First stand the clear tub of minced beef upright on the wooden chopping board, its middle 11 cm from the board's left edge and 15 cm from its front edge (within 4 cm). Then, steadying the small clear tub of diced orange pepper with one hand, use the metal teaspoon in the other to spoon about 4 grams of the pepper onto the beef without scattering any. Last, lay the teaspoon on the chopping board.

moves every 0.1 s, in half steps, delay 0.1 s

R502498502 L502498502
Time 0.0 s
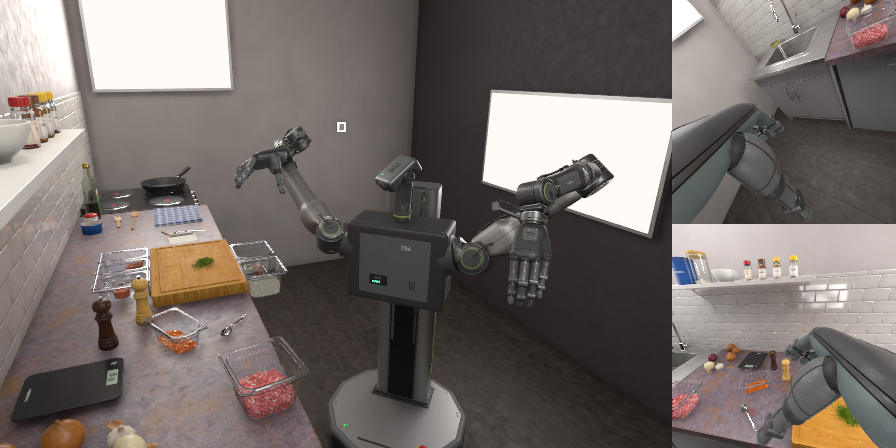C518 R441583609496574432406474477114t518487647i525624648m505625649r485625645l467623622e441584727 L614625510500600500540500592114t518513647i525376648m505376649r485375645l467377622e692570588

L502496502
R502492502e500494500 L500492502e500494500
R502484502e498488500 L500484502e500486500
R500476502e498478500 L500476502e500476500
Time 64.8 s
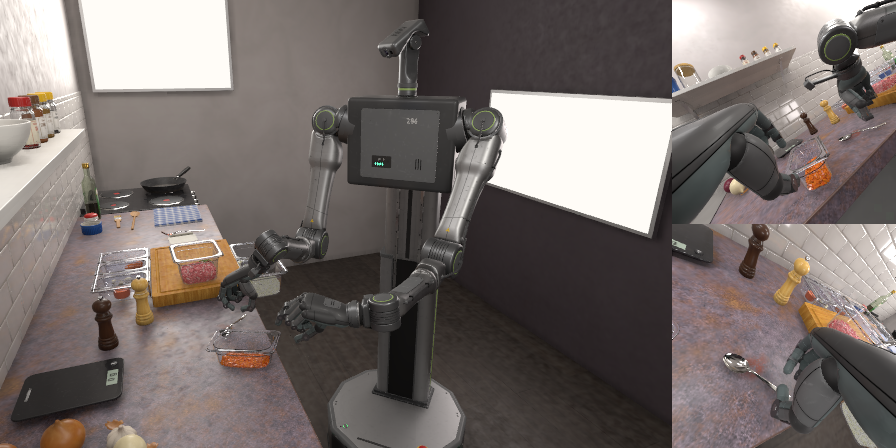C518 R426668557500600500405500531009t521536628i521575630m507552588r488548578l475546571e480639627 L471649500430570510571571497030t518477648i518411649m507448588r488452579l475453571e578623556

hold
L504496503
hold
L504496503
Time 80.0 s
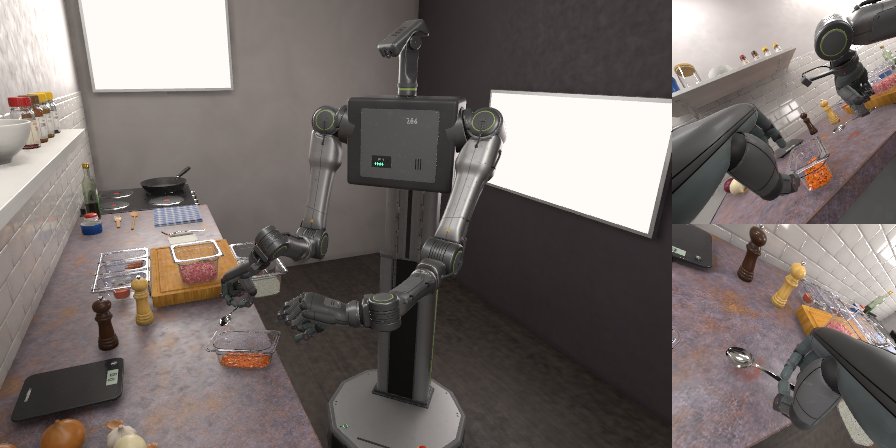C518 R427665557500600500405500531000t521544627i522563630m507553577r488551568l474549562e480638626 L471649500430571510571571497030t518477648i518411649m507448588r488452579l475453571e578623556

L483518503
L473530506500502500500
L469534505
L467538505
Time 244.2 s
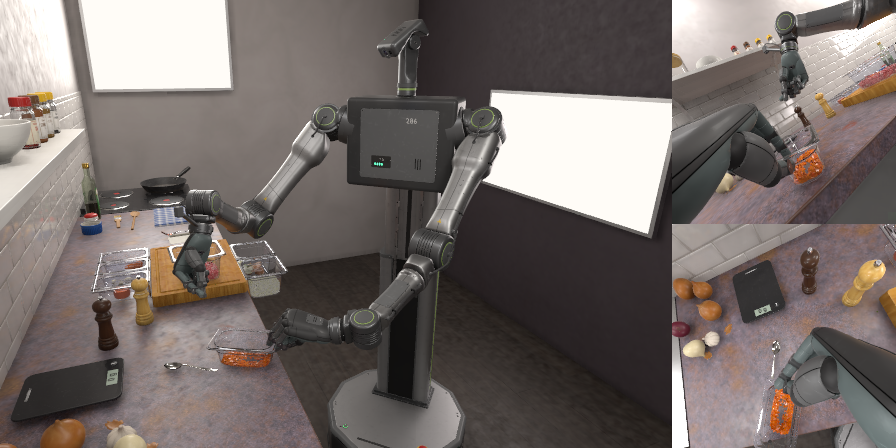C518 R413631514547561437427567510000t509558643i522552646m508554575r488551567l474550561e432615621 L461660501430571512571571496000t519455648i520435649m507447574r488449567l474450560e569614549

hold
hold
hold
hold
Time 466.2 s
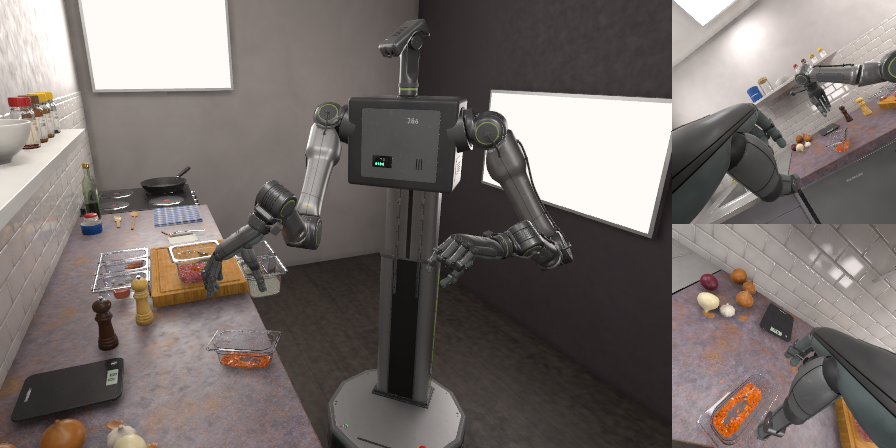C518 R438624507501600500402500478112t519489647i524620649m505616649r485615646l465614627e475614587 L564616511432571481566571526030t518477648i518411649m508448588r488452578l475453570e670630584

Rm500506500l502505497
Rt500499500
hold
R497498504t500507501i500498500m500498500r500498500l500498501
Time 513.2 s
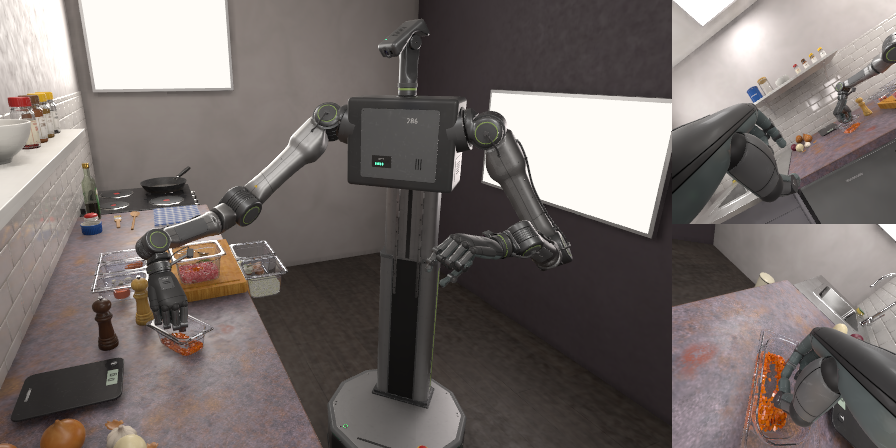C518 R393664524500600500555501416000t521548628i522564630m508552586r488548577l475547569e423600611 L564616511432571481566570526030t518477648i518411649m508448588r488452578l475453570e670630584

hold
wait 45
Rt500499500i500501500
Rt500497500i500503500m500500501r500500501l500500501
Rt499495500i499505500m500500502r500500502
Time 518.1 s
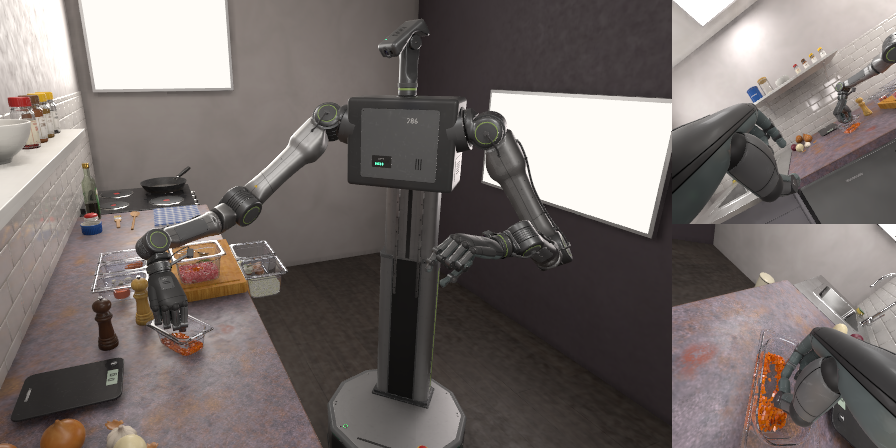C518 R393664524500600500555501416000t521547628i522565630m508552586r488548577l475547569e423600611 L564616511432571481566570526030t518477648i518411649m508448588r488452578l475453570e670630584

Ri499505500l500500501
Rt500497500
hold
hold
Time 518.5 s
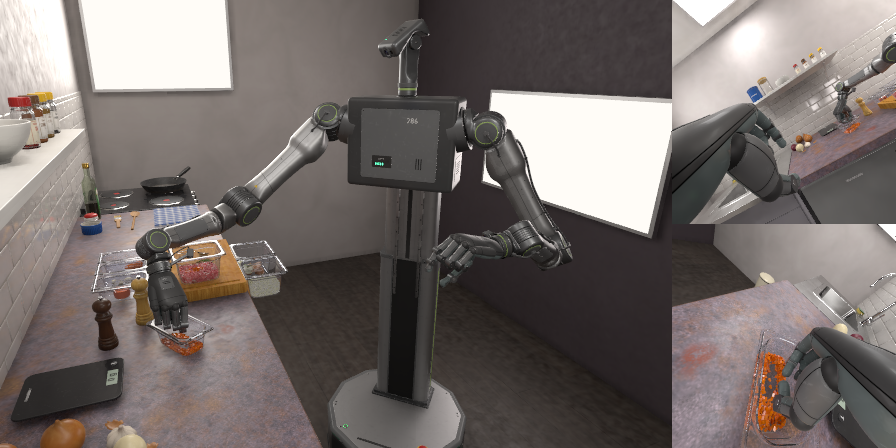C518 R393664524500600500555501416001t521542628i521570630m508552588r488548579l474547571e423600611 L564616511432571481566570526030t518477648i518411649m508448588r488452578l475453570e670629584

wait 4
R502496502
R502484502
R504468503
R504452503
R506442503
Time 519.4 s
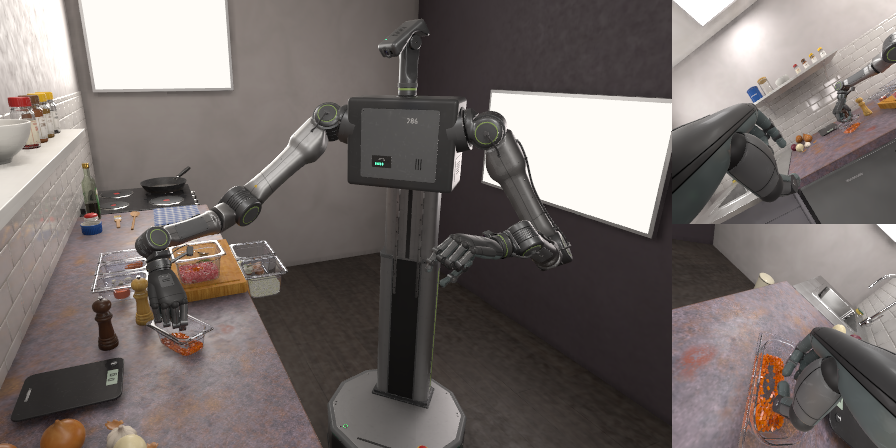C518 R393660524499600500555501416001t521542628i521570630m508552588r488548579l474547571e423600612 L564616511432571481566570526030t518477648i518411649m508448588r488452578l475453570e670629584

R508438503500502500500
R514434502500504500500t500499500
R528424500500510500500t500496500i500504500
R546410501498516500500t500499500i500501500
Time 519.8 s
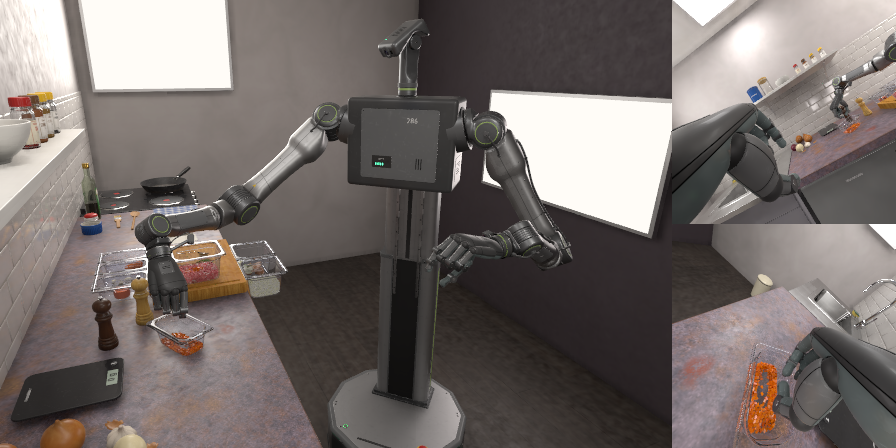C518 R395648524499600500552501415004t521540628i521572630m508552588r488548579l474547571e421600615 L564616511432571481566570526030t518477648i518411649m508448588r488452578l475453570e670630584

R566400502498524500500t500497500i500503500
R583396503496528497500t500499500i499500500
R598402505494534497500t500496500i499504500
R611412505490536496500t500499500i500500499
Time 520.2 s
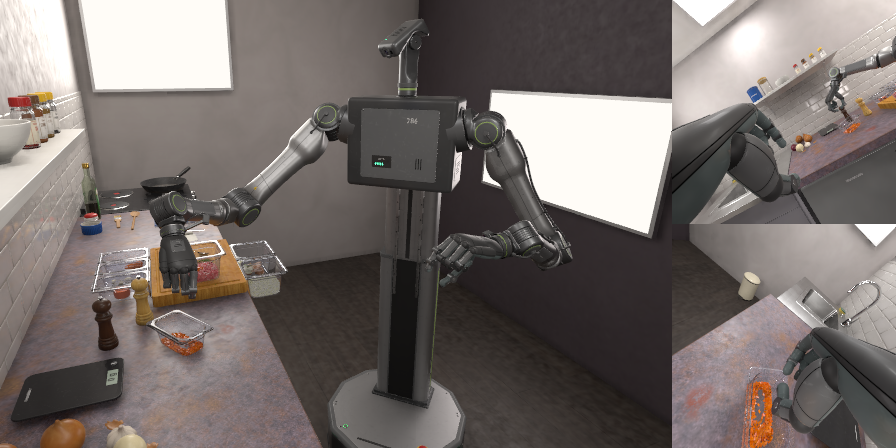C518 R406634524499600498540499408007t521538628i521573630m508552588r488548579l474547571e422605622 L564616511432571481566570526030t518477648i518411649m508448588r488452578l475453570e670629583

R622424509486540496500t500497500i500503500
R630432512484542496500t500495500i500505500
R634436513482542497500t499491500i499509500
R638438513482542497500t499490500i498510499
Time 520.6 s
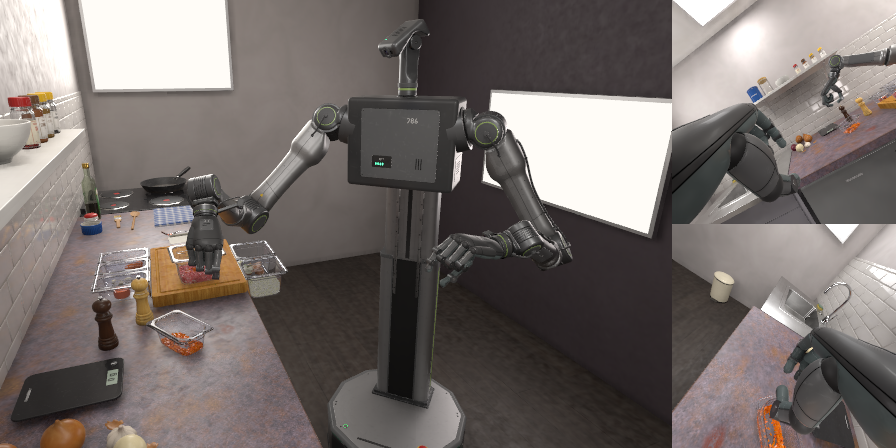C518 R426622525499600491518491402016t520532628i521579630m508552588r488548579l474547571e430615626 L564616511432571481566570526030t518477648i518411649m508448588r488452578l475453570e670630583

R638438511480542497500t498489503i498511502
R638438511480544497500t497490508i498510507
R632442512482542497500t497489513i498509512
R622446511484538498500t499490515i499510516
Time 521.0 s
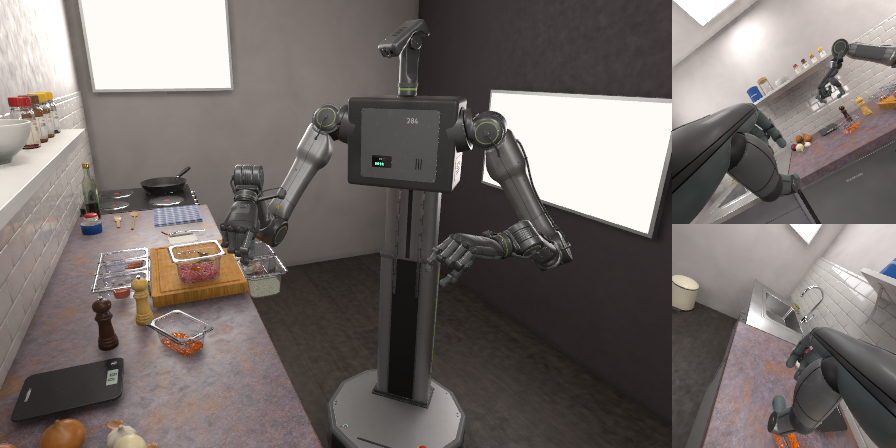C518 R448612527497598480494479402037t517518637i518594637m508552588r488548579l474547571e450626620 L564616511432571481566570526030t518477648i518411649m508448588r488452578l475453570e670630583

R597456511488532498500t503492512
R573468509492524499500t503496506
R545480507496516499500t502499502
hold
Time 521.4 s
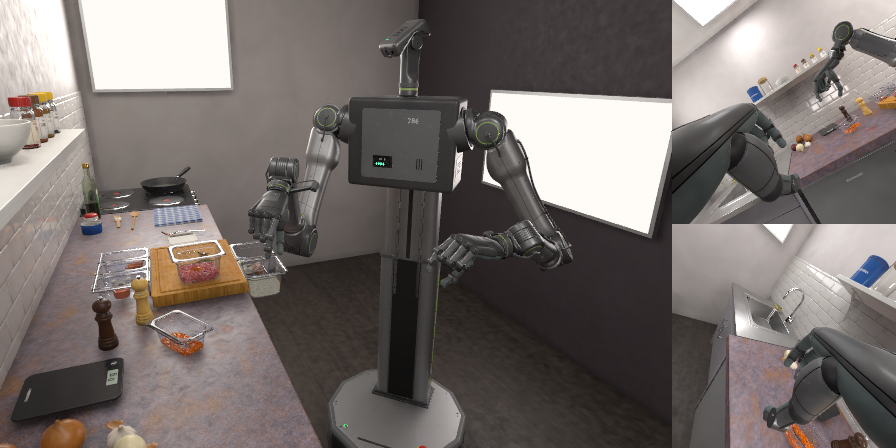C518 R462606528494596474478473406048t520511648i518600649m508552588r488548579l474547571e474631612 L565616511432571481566571526030t518477648i518411649m508448588r488452578l475453570e670630583

hold
Rt498500500
hold
hold
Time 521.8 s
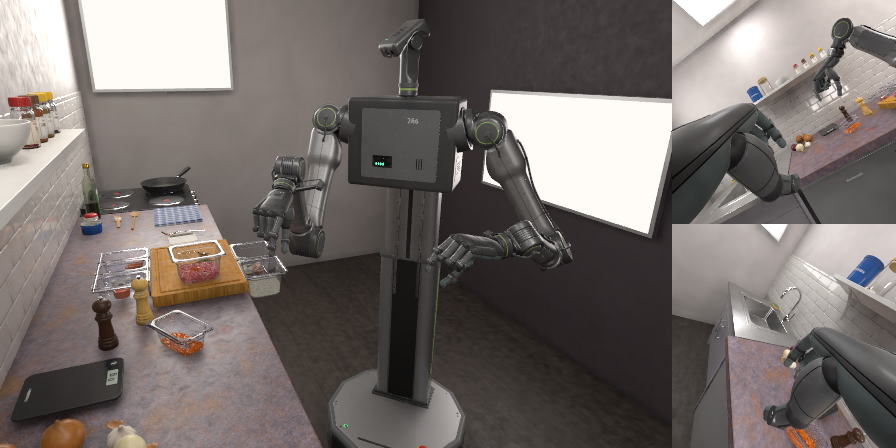C518 R462606528494596474477474406047t518511648i518600649m508552588r488548579l474547571e476631611 L564616511432571481566570526030t518477648i518411649m508448588r488452578l475453570e669630583

hold
hold
hold
hold
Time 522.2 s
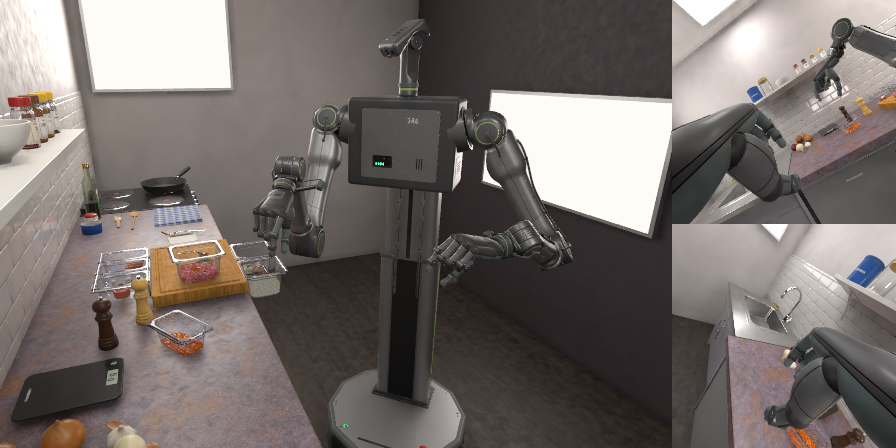C518 R463606528494596474477474406047t518511648i518600649m508552588r488548579l474547571e476631611 L565616511432571481566571526030t518477648i518411649m508448588r488452578l475453570e670630583

hold
hold
hold
hold
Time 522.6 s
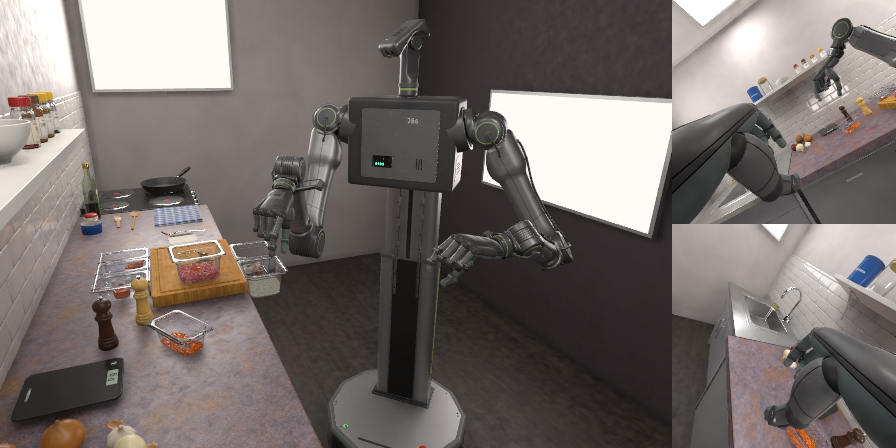C518 R463606528494596474477474406047t518511648i518600649m508552588r488548579l474547571e476631611 L564616511432571481566570526030t518477648i518411649m508448588r488452578l475453570e670630583

done
